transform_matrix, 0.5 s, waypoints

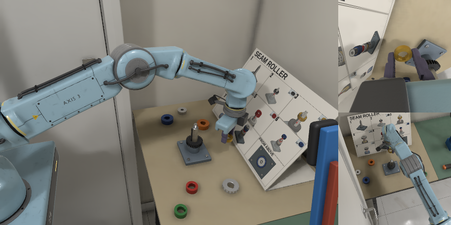R 749 109 75, 0 0 -100, -80 -60 0, 34. Base. Camera 384 -504 668, 20 78 -60, 97 -24 0
matrix: 0.602 -0.799 -0.001 0.749 -0.799 -0.602 0.003 0.109 -0.003 -0.001 -1.000 0.075; gripper: 0.034
base: 0.000 0.000 0.000

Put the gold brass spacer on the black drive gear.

matrix: 0.886 -0.464 0.003 0.715 -0.464 -0.886 -0.002 0.119 0.003 0.000 -1.000 0.141; gripper: 0.000
